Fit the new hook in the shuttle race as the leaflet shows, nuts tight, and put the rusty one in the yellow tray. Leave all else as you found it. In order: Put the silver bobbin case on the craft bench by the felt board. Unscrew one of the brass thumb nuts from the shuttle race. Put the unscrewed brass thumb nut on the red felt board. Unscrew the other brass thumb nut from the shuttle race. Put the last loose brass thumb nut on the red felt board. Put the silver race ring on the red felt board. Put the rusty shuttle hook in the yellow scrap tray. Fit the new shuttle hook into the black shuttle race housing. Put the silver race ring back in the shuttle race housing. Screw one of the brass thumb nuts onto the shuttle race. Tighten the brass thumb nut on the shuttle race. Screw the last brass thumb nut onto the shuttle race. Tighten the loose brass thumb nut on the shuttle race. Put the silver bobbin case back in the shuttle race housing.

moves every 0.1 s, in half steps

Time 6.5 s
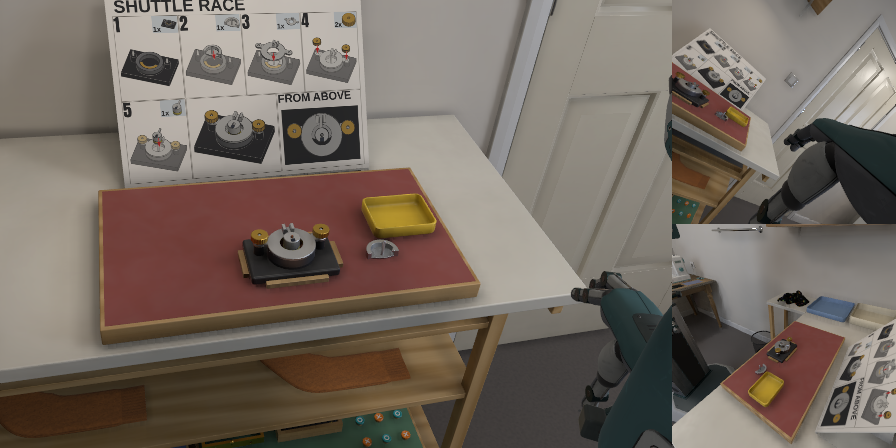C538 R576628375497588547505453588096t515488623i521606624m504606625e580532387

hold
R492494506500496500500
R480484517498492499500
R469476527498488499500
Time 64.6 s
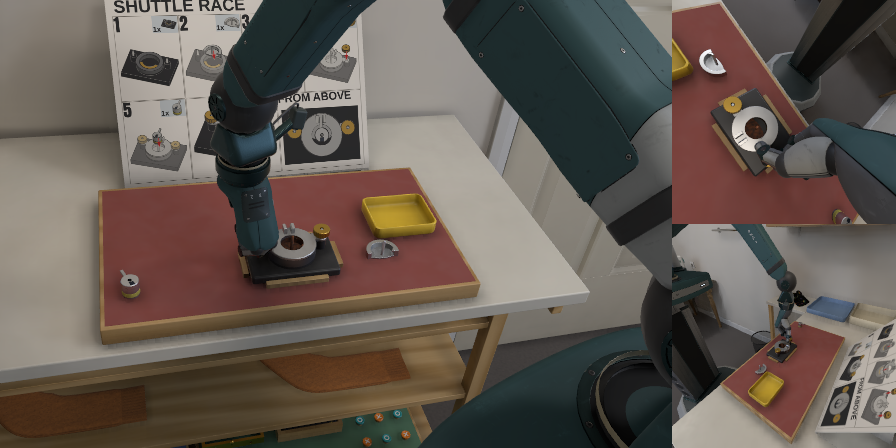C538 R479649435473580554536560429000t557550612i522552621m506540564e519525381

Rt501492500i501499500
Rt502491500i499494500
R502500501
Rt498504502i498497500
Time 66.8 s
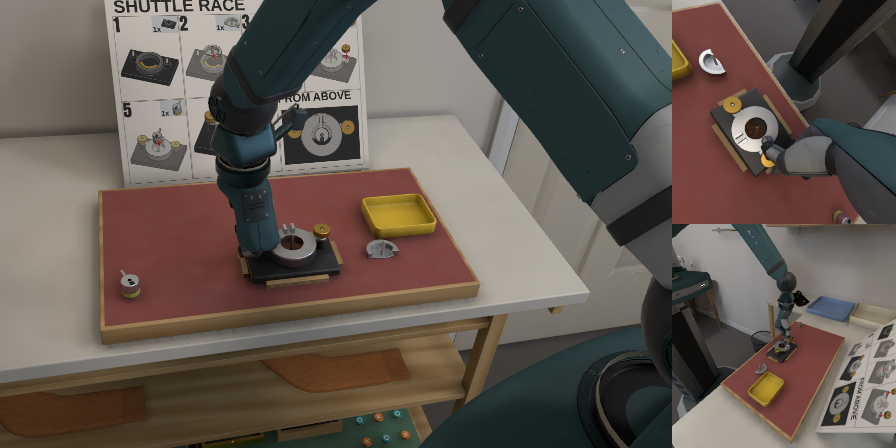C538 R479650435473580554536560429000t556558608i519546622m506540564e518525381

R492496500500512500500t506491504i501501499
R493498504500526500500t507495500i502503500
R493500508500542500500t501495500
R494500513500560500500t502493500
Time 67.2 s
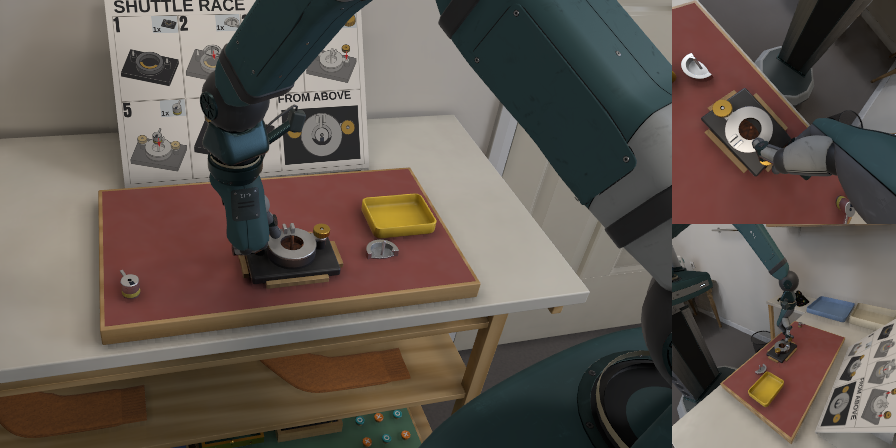C538 R478649435480580557527560425000t563550611i520547621m506540564e517526381

R493500517500572500500t500498500
R494500519500578500500t502501500
R498500520500578500500t502503499
R503500520500578500500
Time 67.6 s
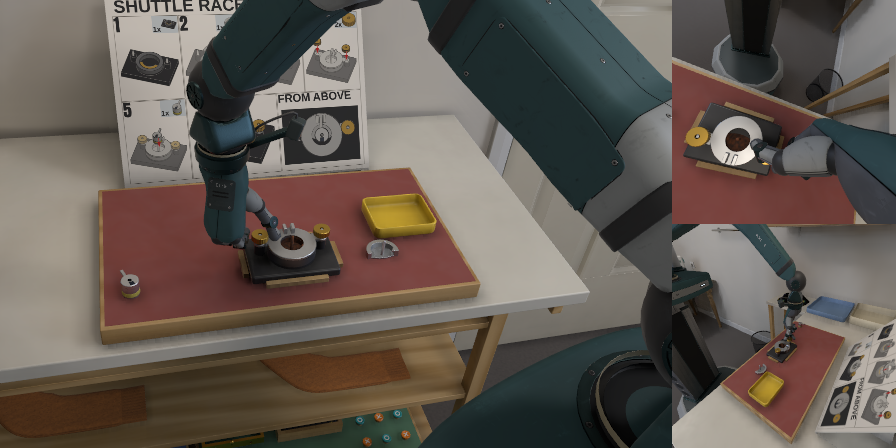C538 R478649439514580558482560422000t564548611i521547621m506540564e516531383

R503500520500580500500
R505500518500582500500
R508500517502582501500
R512500516502582501500
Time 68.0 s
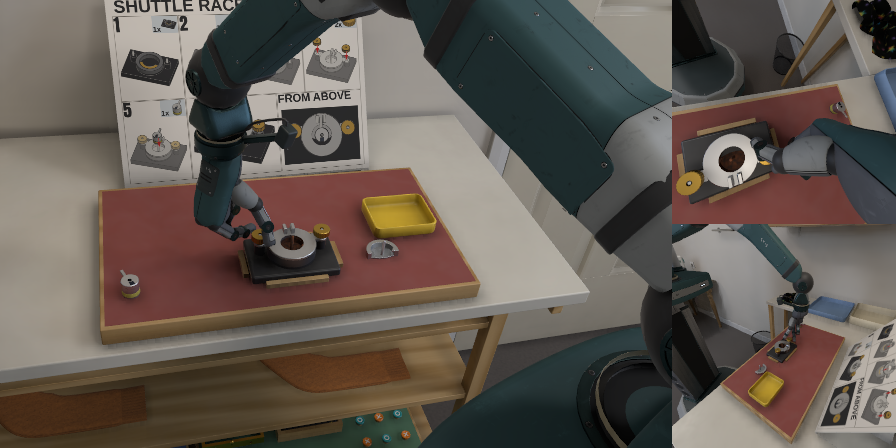C538 R480649442544580541442560445000t565549610i521547621m506540564e516535386

R514500517502584501500
R517500513500584500500
R518500509500584500500
R519500507500584500500
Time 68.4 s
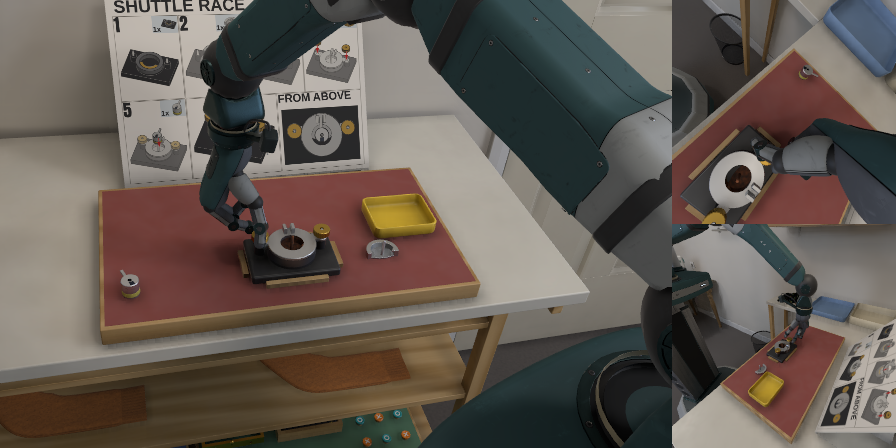C538 R484649443560580510421560487000t565549610i521547621m506540564e518538389

R519500506500584500500
R520500504500584500500
R521500500502584501500
R520500495502582501500
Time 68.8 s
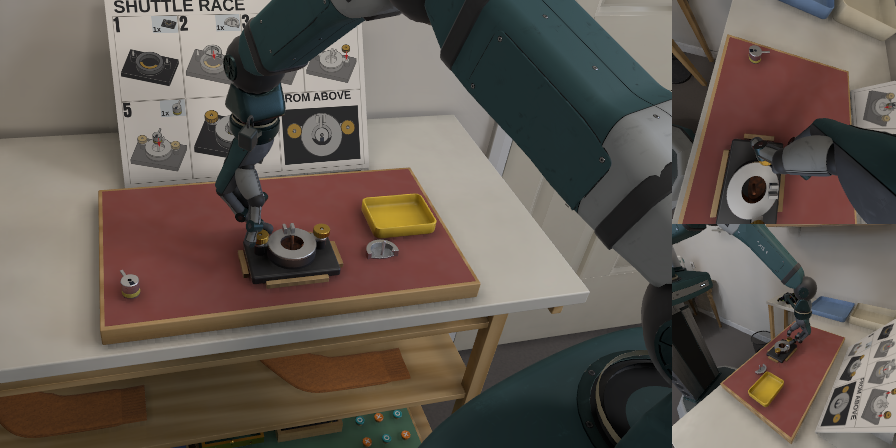C538 R488650443555580474428560534000t565549610i521547621m506540564e522537391

R519500493500582500500
R517500490500582500500
R515500490500576500500
R512498489500562500500
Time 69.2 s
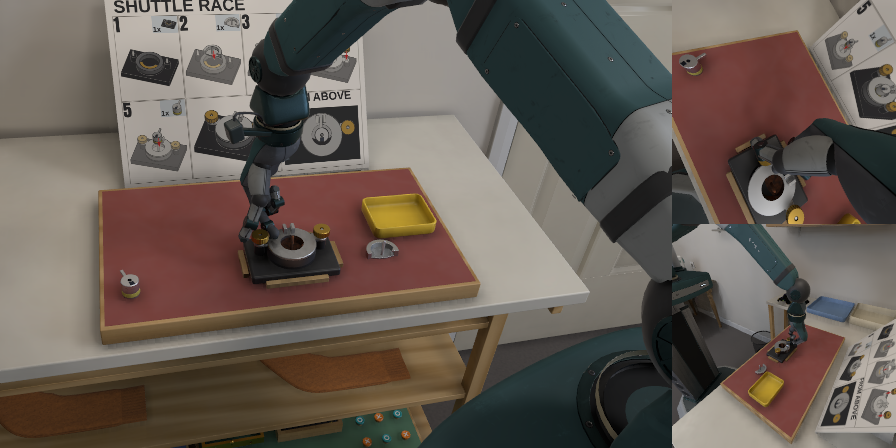C538 R491650440532580449457560568000t565549610i521547621m506540564e525534391

R507500492500542500500
hold
hold
R500500500500500500500
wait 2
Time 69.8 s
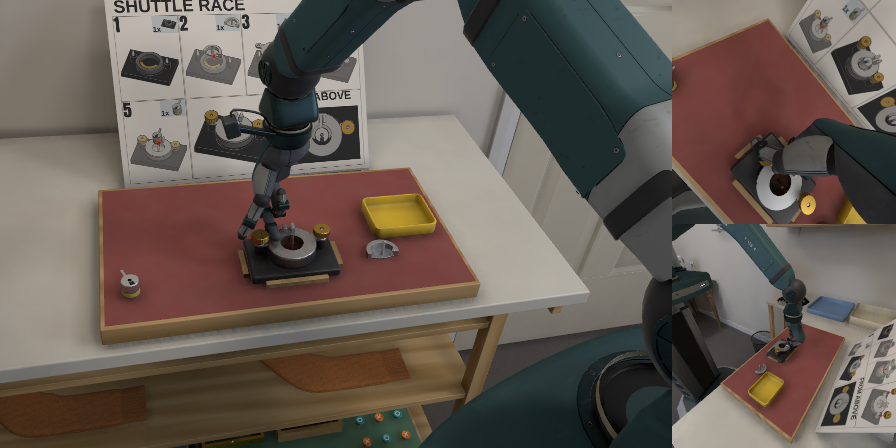C538 R491650439522580444471560574000t565549610i521547621m506540564e526532391

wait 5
R496500499
R493500496500498500500
hold
hold
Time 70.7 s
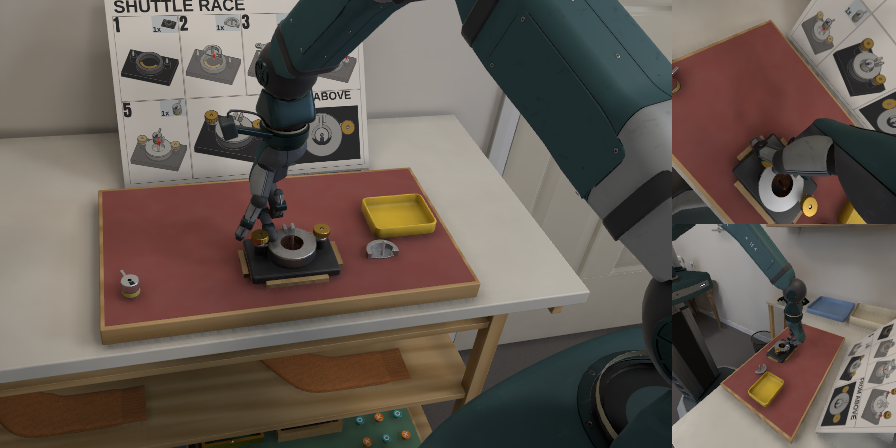C538 R490650438522580444470560574000t565549610i521547621m506540564e526532391

hold
Rt491499505
hold
Rt492499504
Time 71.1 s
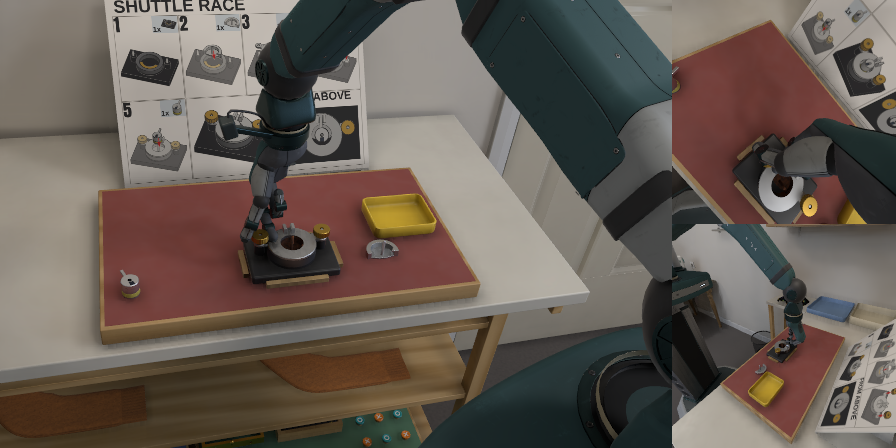C538 R490650438522580444470560574000t558548615i521547621m506540564e526532391

hold
Rt499500499i499499501
Rt500496500
Rt501492500
Rt502492500i500499499
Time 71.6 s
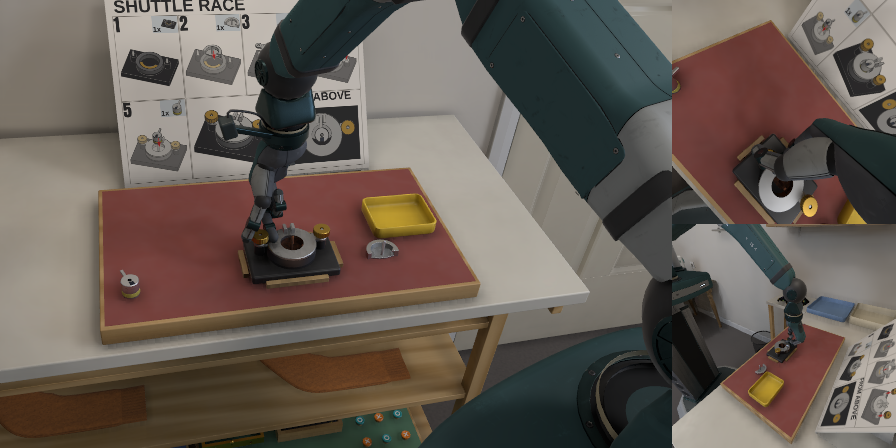C538 R490650438522580444470560574000t557545614i520547622m506540564e526532391

Rt500501498i501500498
Rt498505500i503504499
Rt497507501
Ri503504500
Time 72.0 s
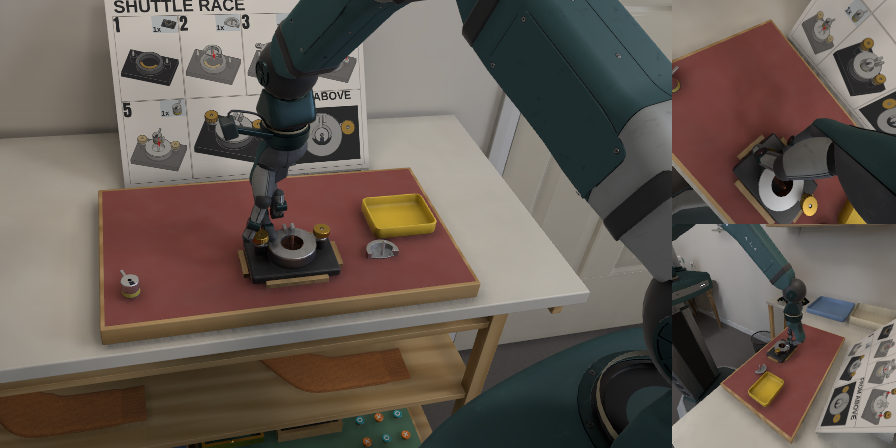C538 R491650438522580444470560574000t557545614i522548620m506540564e526532391

R498500501500498500500t498507499i501502501
R495502503500488500500t497510496i499501502
R493502504500474500500t498507497i497496500
R490500507500456500500t499504498i498493499
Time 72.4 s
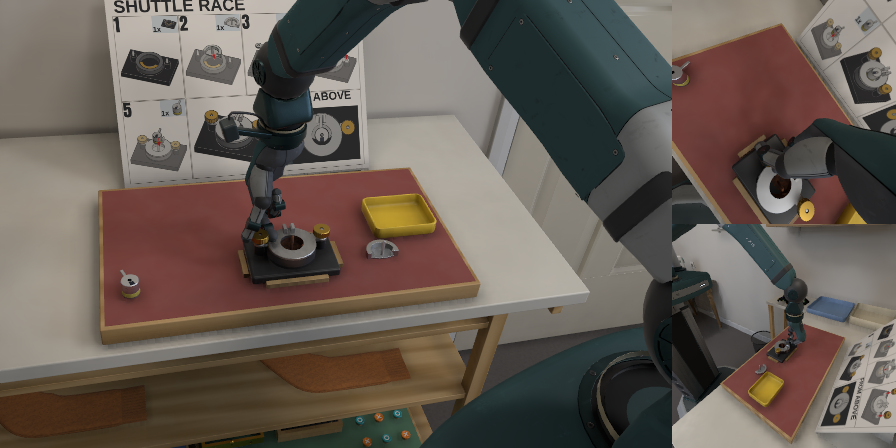C538 R490650439529580447461560570000t557551613i520547621m506540564e525533391

R489500509500446500500t500500499i498493499
R489500509500440500500t501496500i499496500
R488500505500438500500
R487498502500438500500t501499501i502507501
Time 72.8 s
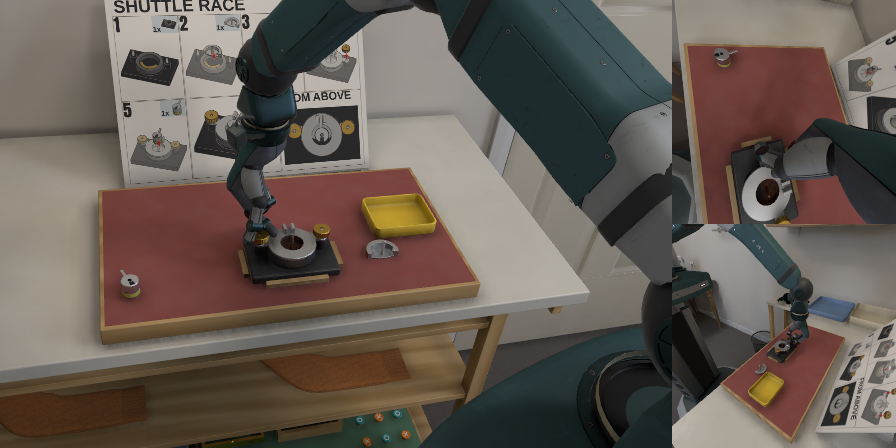C538 R488650441548580464436560547000t558548612i519542621m506540564e523536391

R487498502500438500500t500501502i502506501
R487500502500438500500t497500503i503509502
R487500500500438500500i503507501
R486500498500438500500i503507501
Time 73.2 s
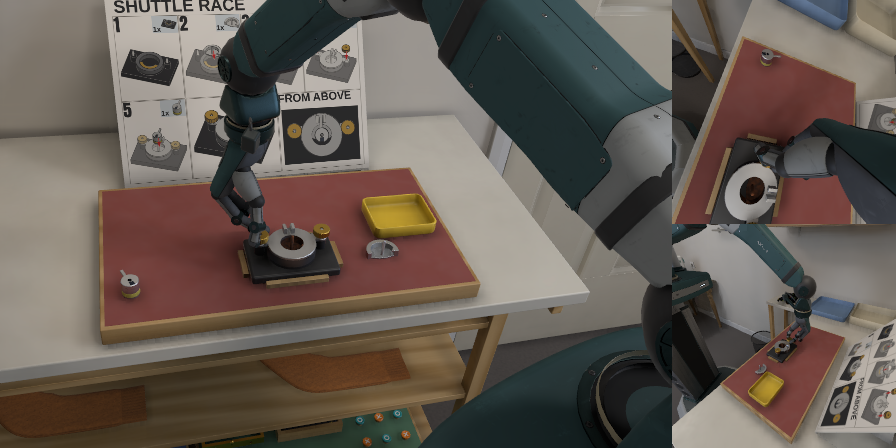C538 R486649442559580488422560516000t556549614i522549621m506540564e521537390

R487500496500438500500t500499499i501505500
R487500494500438500500t501496500i499502501
R490500493500438500500t502492500i497498501
R490500491500438500500t502490501i497490499
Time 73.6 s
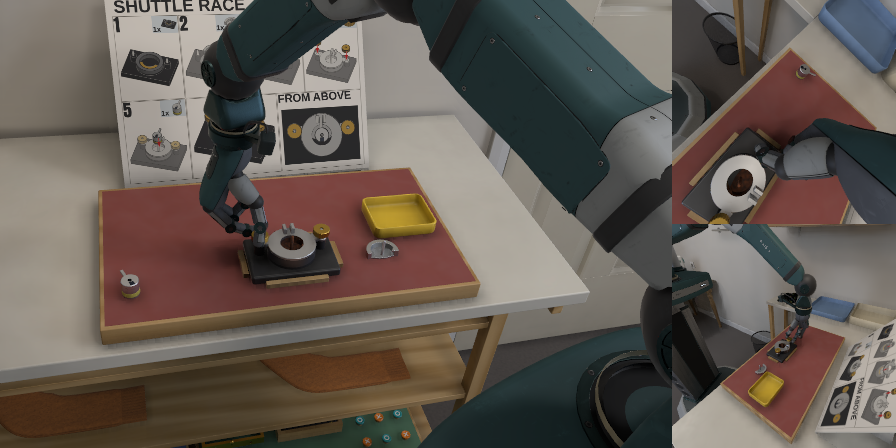C538 R484649443559580512422560485000t556548613i521551622m506540564e518537388

R492500491500440500500t502492500
R492500491500440500500t500503499i499490497
R492500491498438499500t498506501i501500500
R493500490500438500500t498507501i501504501
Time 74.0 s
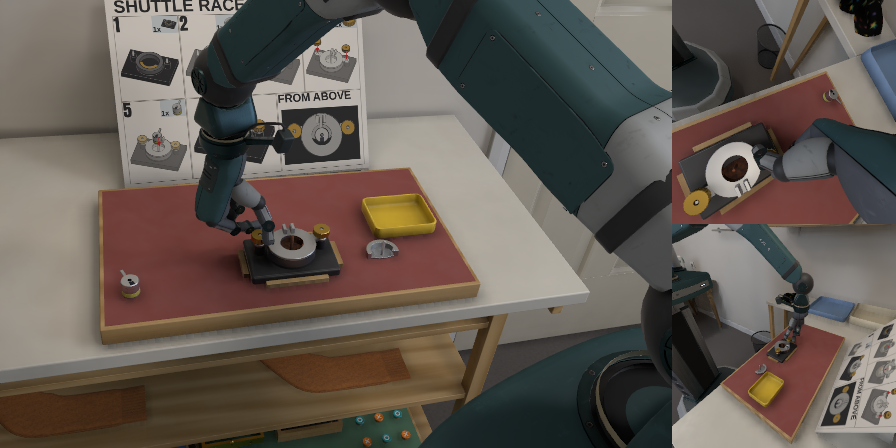C538 R481650441547580538438560449000t557545614i519542620m506540564e517535386

R493498490500440500500t497506501i501506502
R495500488500440500500t498510497i501504501
R497502489500440500500i502505501
R497500489500442500500t499502498i502505500
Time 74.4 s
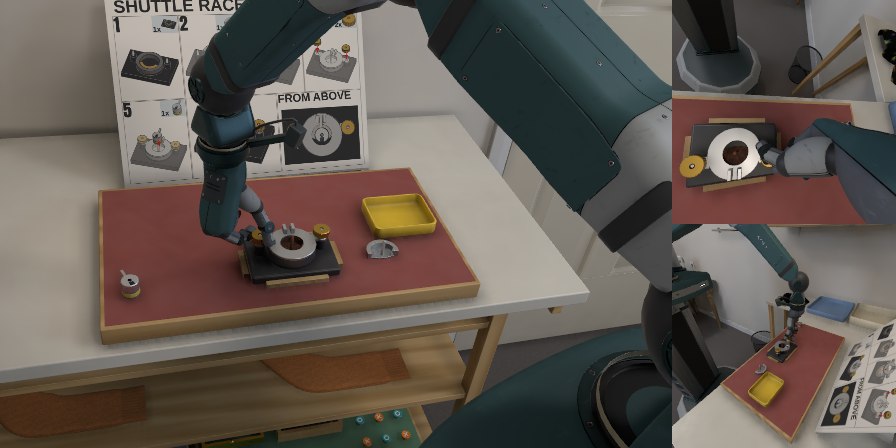C538 R480649440526580554465560428000t556553612i521547621m506540564e516532384

R500500487500442500500t500495500i502506500
R500500487500442500500t502488502
R501500488500442500500t503486502i500503502
R503500488498442499500t503488501i498498502
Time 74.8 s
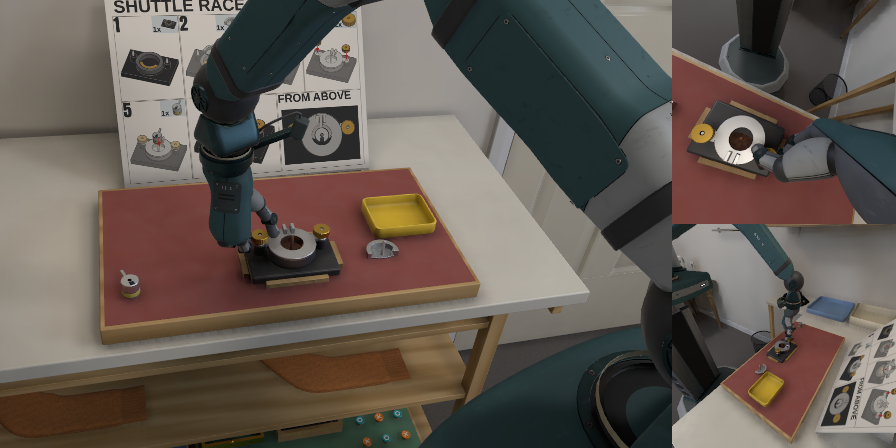C538 R479649437502580560497560420000t559542613i522551621m506540564e517529382

R506500487498442499500t497504502i498495500
R507500490500444500500t496508502i498492499
R507500492500446500500i499494498
R506500493500454500500i500499499
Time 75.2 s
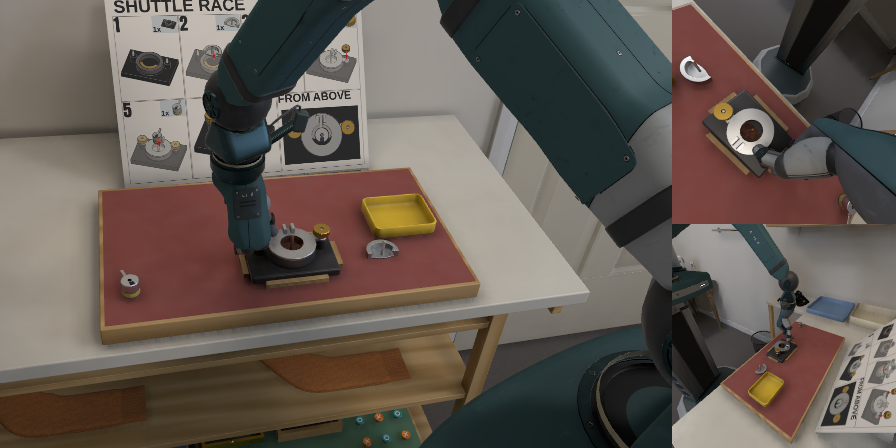C538 R479649435479580556528560425000t556546615i519543621m506540564e518526381

R504500495500466500500t498507497i502503500
R501500496500482500500t499503498i502506501
Rt500499499i503507501
Rt501496500i503508502
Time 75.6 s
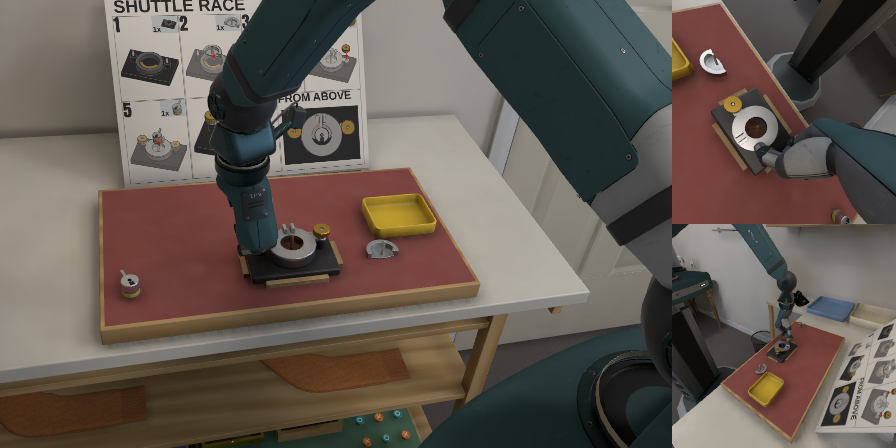C538 R479649435473580553537560429000t557549613i521547620m506540564e519525381

Rt501495500i502508503
Rt500495500i500506503
Rt501498499i497502503
Rt500505498i497496501
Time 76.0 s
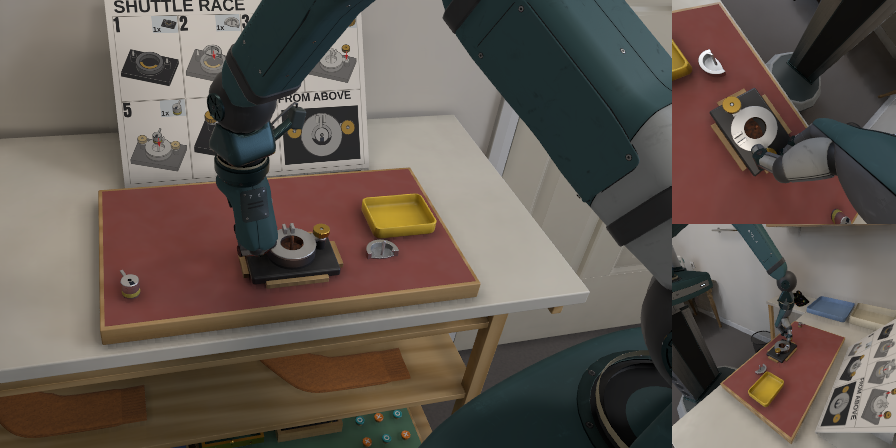C538 R479649434473580553536560429000t558544613i521553624m506540564e518525381

R502500501t500506499i497491498
Rt502505500i500493497
Rt503502500i501498498
Rt504500500
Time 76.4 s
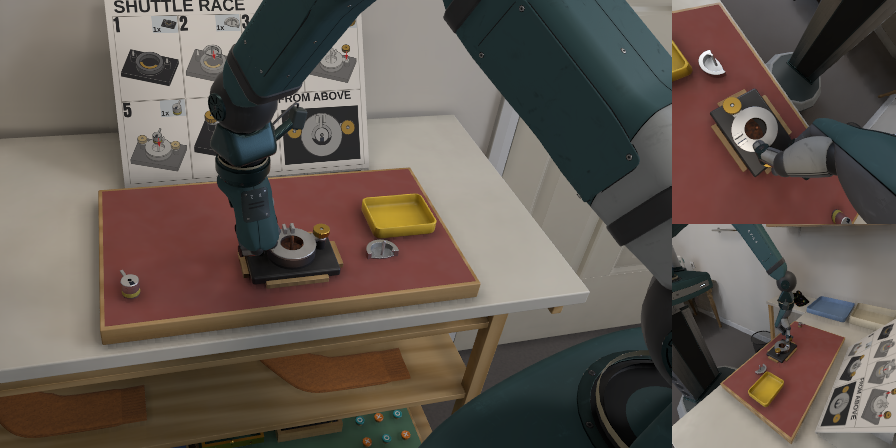C538 R479649434473580554536560429000t560549612i520545621m506540564e519524381

Rt504500499i501503500
Ri501504501
Rt503500499i502504501
Ri502504501
Ri501503501
Ri499501501
Ri498500501
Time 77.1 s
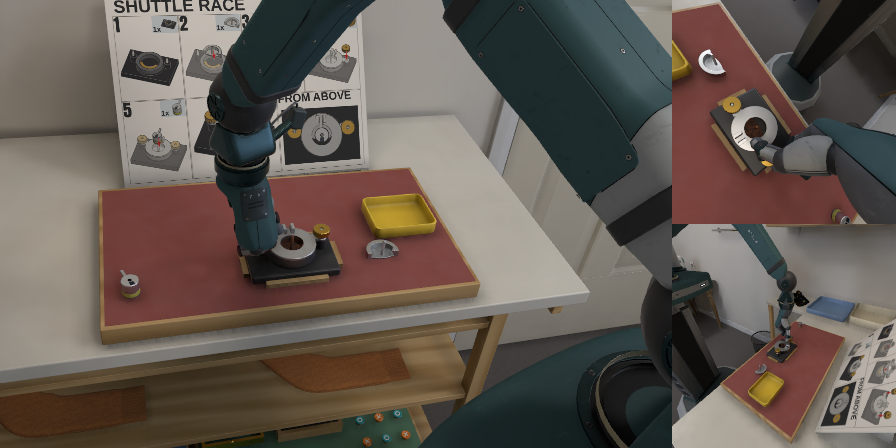C538 R479649434473580554536560429000t565549611i522549621m506540564e518524381

R498500499500502500500i498498501
R494500500500508500500i498496500
R491500504500524500500i500497499
R491500508500544500500i501499499
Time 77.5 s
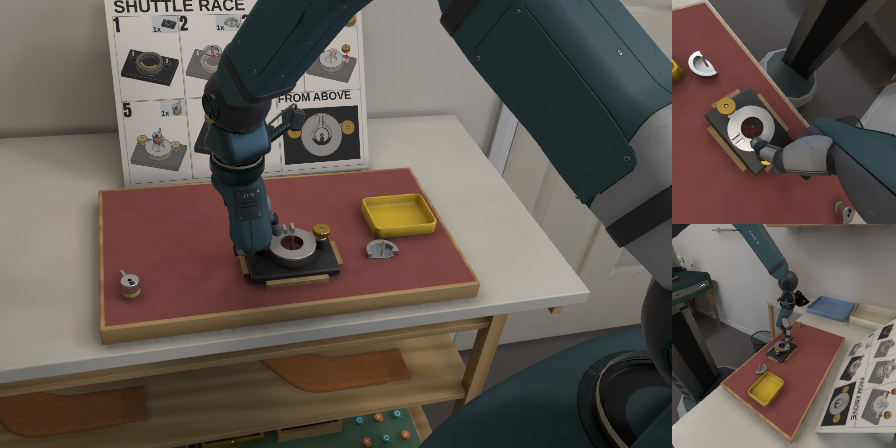C538 R478649435479580556528560425000t565549611i520546622m506540564e518525381

R494498515500566500500i501501499
R494498519500584500500
R496500522500592500500
R498500522500596500500
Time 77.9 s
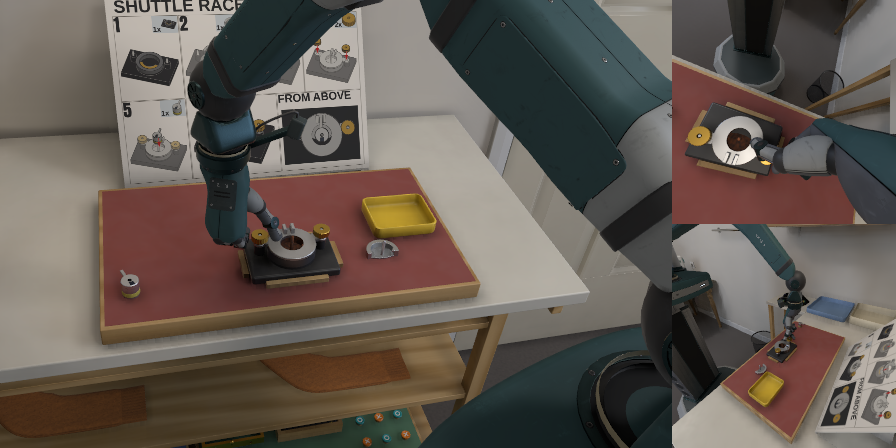C538 R478649439514580558482560422000t565549611i520547621m506540564e516530382

R502500523500598500500
R505500524502598501500
R510500522502600501500
R515500519500602500500
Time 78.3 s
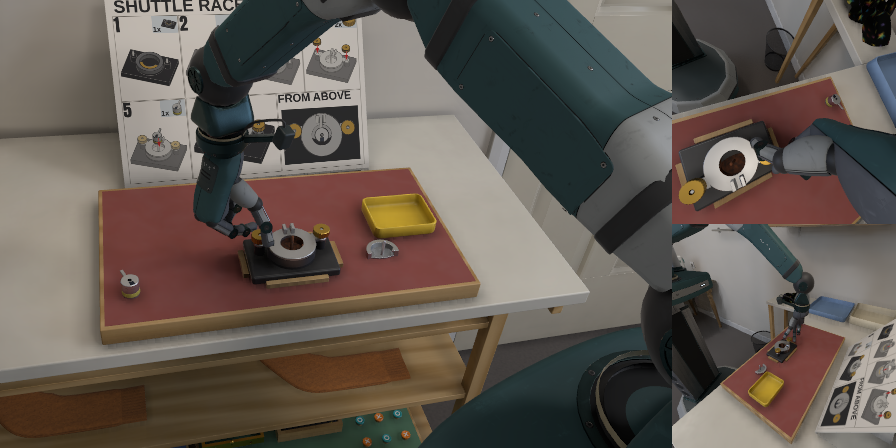C538 R481649442549580535436560452000t565549611i520547621m506540564e516535386

R518500516500602500500
R521500512500602500500
R522500509502602501500
R523500507502604501500
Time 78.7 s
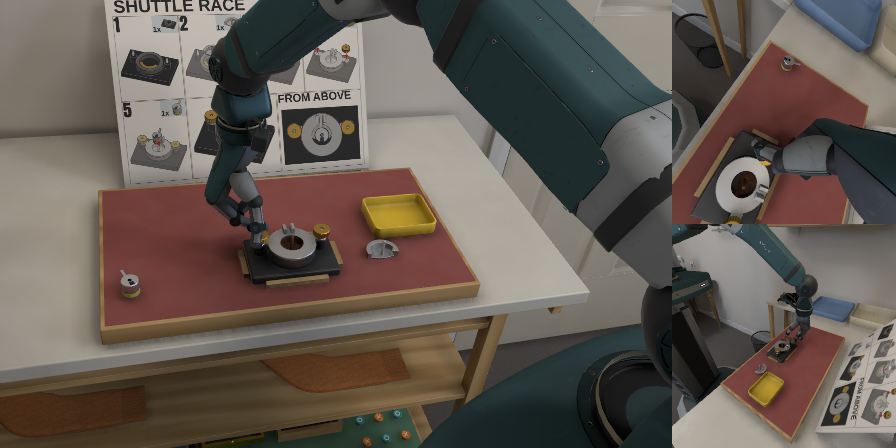C538 R485649443560580500420560500000t565549611i520547621m506540564e519538389

R525500501500604500500
R524500497500602500500
R523500492502602501500
R520500489502598501500
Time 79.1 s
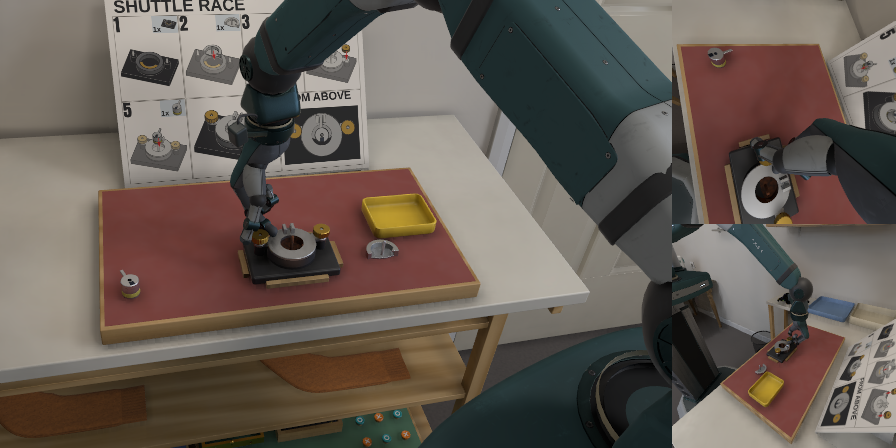C538 R490649441541580456445560559000t565549611i520547621m506540564e524535391

R516498488500582500500
R512500489500562500500
R506500493500534500500
hold
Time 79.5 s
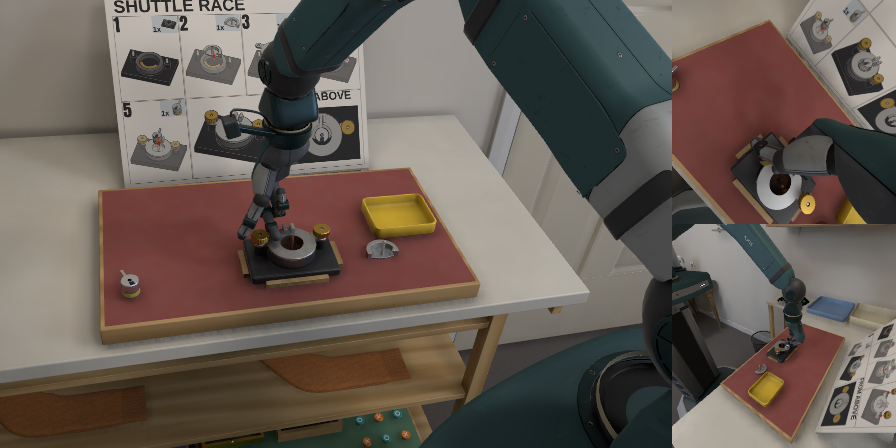C538 R491649439522580444471560574000t565549611i520547621m506540564e526532391

hold
R500500500500500500500
hold
R500498500
R500490500
R500480500
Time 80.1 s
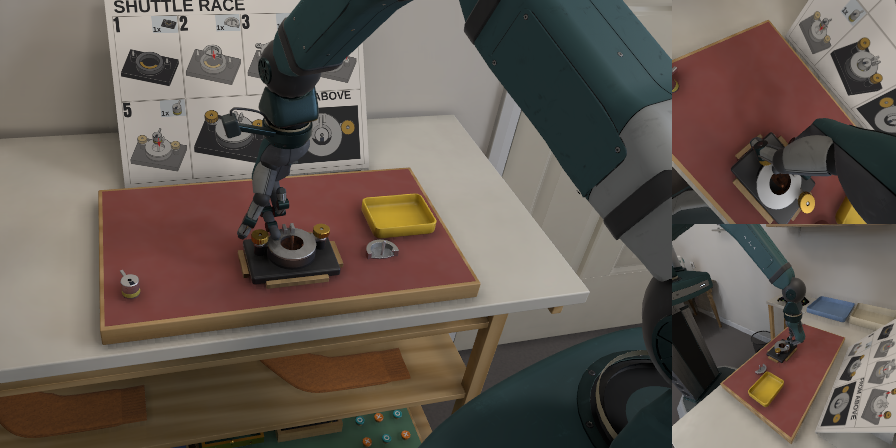C538 R491649439522580444471560574000t565549611i520547621m506540564e527531391

R500470500
R500466500
R500466500
R500472500
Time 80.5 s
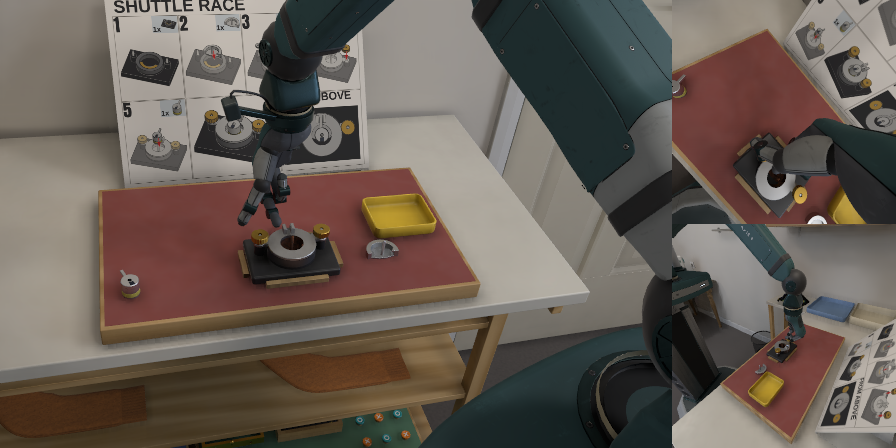C538 R491642439522580444471560575000t565549611i520547621m506540564e528527389

R500484500
hold
hold
R498498499509504505500t490494506i498510503m501503511
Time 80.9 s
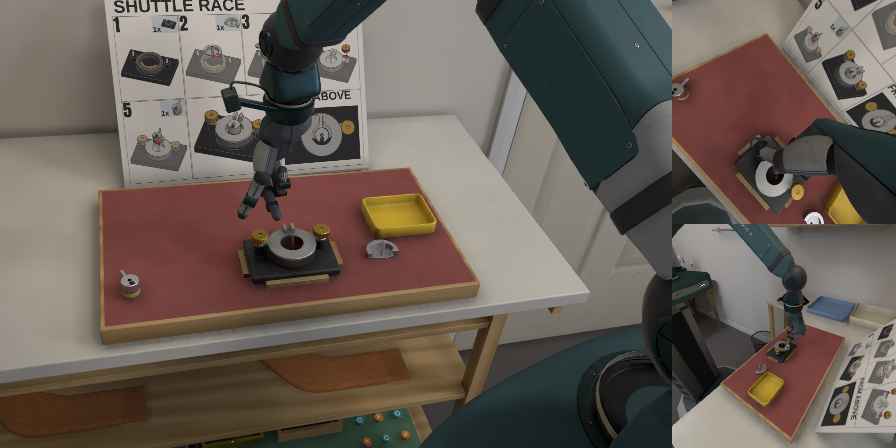C538 R491640439522580444471560574000t565549611i520547621m506540564e528526389

R497498497516508511500t465479513i496525504
R495496494521510514500t456473513
R495498494521510514500t464479507i496515501
R495498496521510514500t480489502i498505501
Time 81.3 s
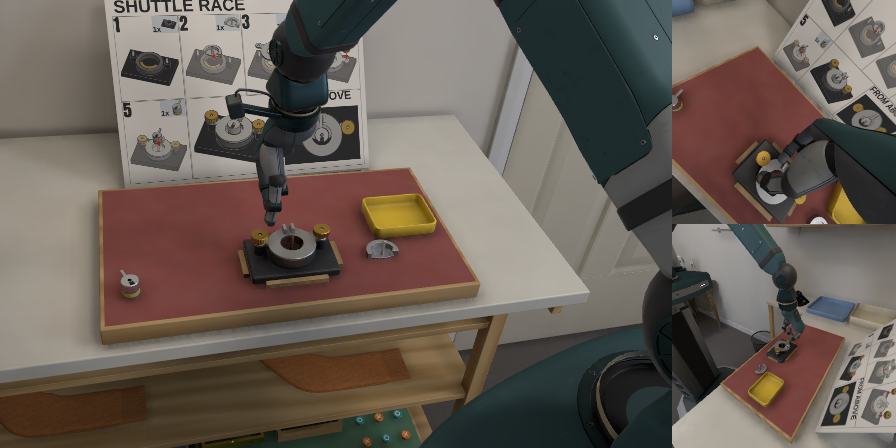C538 R490640438513587452471549582013t530528624i517569625m507543574e530520385

R495498496520512516500t491497500
R495498494520512516500t495499500
R495500494518510516500
R495502494518510516500
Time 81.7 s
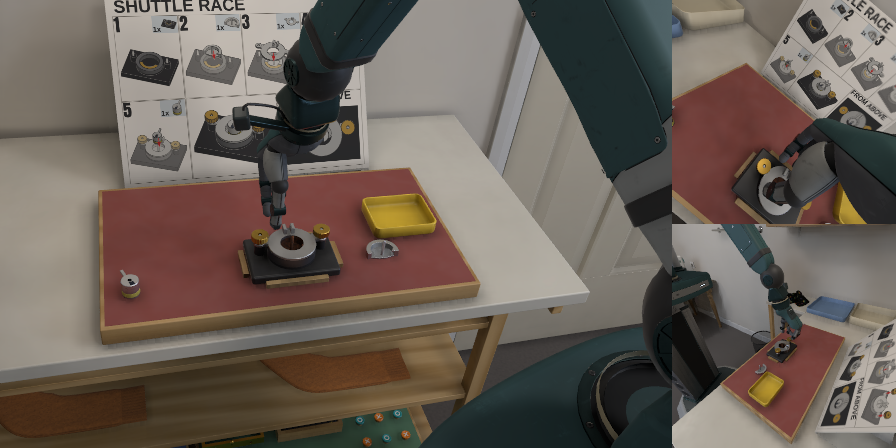C538 R488640438500594465473534590021t516522625i515572626m507543575e531515382

R495502496518510518500
R495500494520510518500
R495500494520508518500
R495502494518508518500
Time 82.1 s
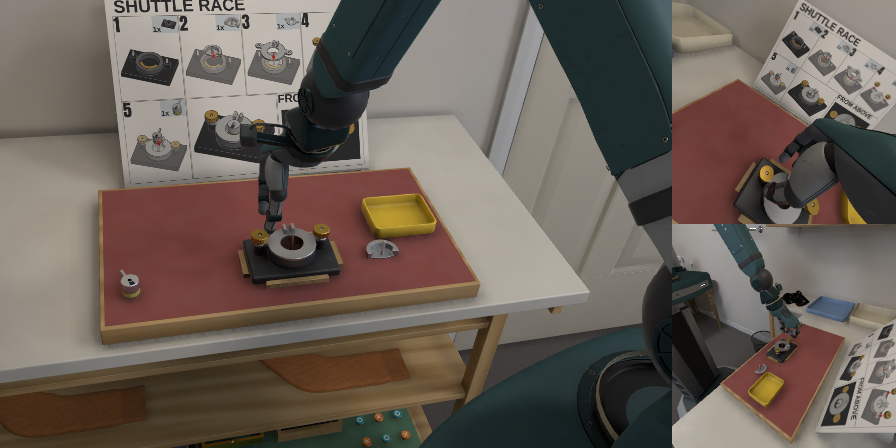C538 R487640438486597478476518595021t515522625i515572626m507543575e532512380

R495502496517508520500
R495502496517510520500
R495502494515508519500
R497502495509504511500
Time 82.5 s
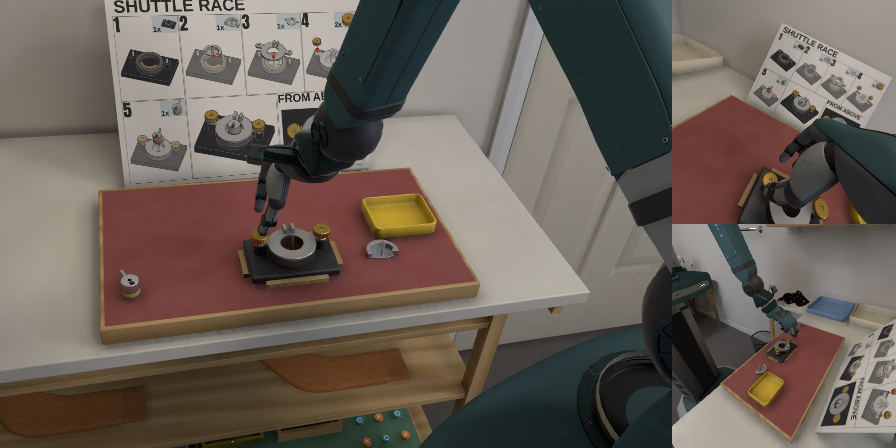C538 R485640437471595493481502598021t515522625i515572626m507543575e531513380

R499500498505502506500
hold
R500500500500500500500
hold
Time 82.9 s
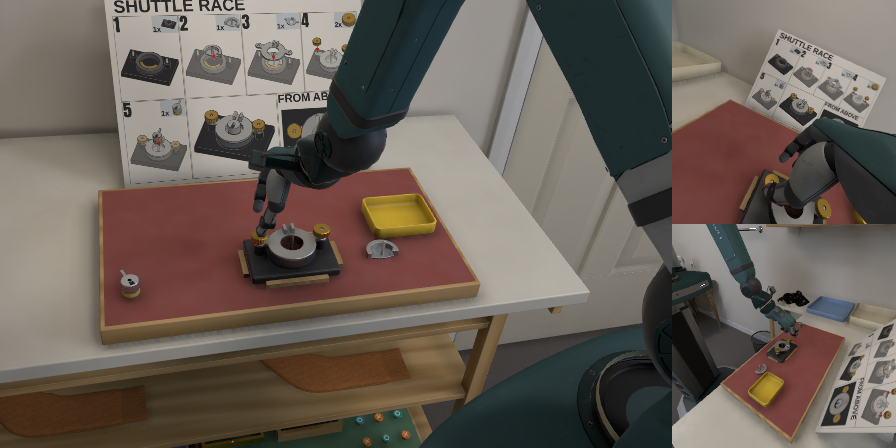C538 R485641437469595495482500598021t515522625i515572626m507543575e531513380

hold
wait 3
R500504500
R502510501
R502514501
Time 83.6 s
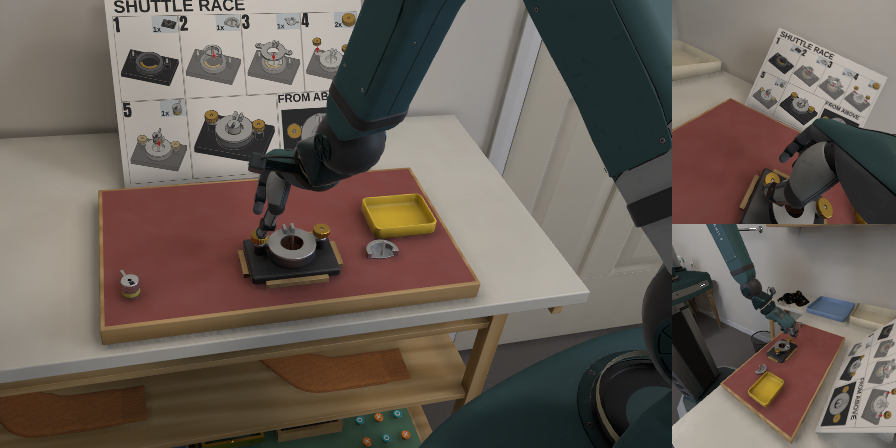C538 R485642437469595495482500598021t515522625i515572626m507543575e531513380

R502516501
R500518500
R500518500
R500518500
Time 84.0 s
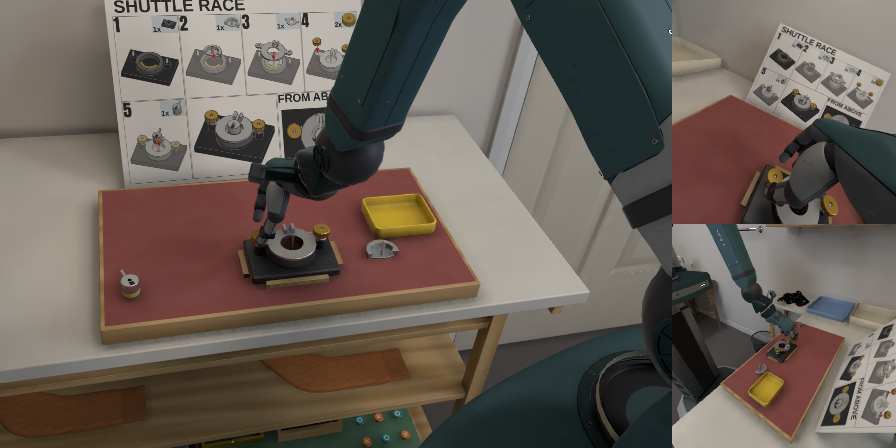C538 R485645437469595495482500598021t515522625i515572626m507543575e530516382

R502518501
R500514500
R500512500
hold
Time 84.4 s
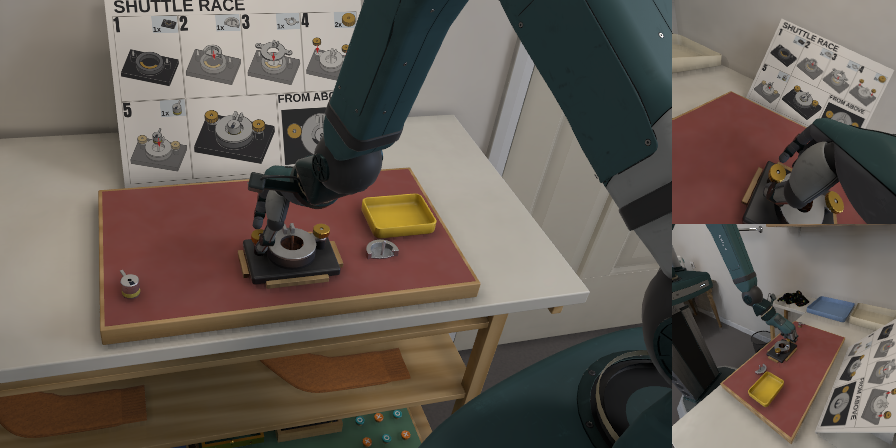C538 R485648437469595495482500598021t515522625i515572626m507543575e529518383

hold
hold
Rt500506500i500493500
hold
Rt500506500i500493500
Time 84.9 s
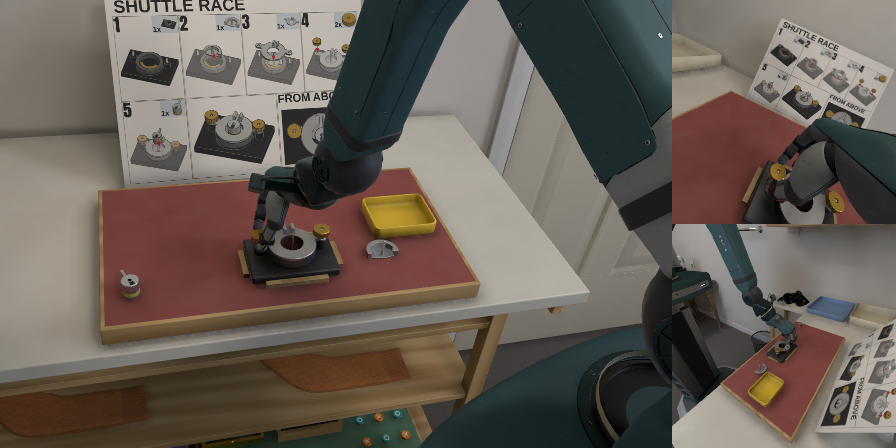C538 R485648437469595495482500598014t515526625i515566626m507543575e529518383

Rt500506500i500493500
Rt500501500i500493500
Ri501492499
Rt501513496i502487495m500500498
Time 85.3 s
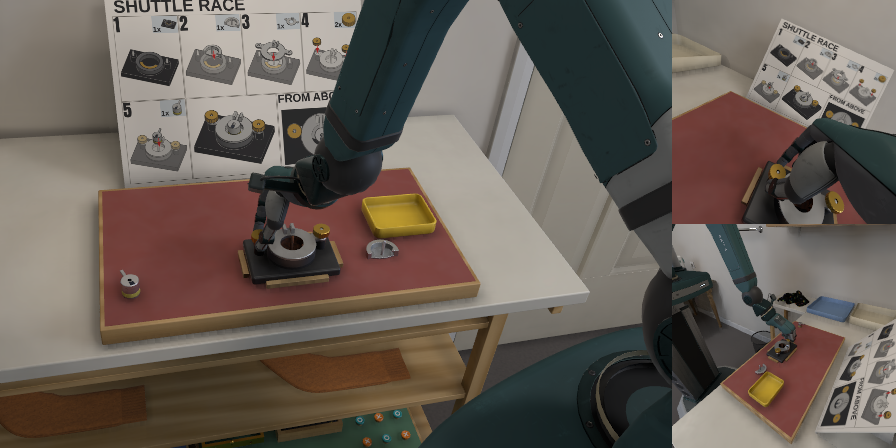C538 R485648437469595495482500598011t515526625i515562626m507543575e529518383

Rt502526491i504477490m500500497
Rt504535485i506469484
Rt503533486m500500497
Rm500500497
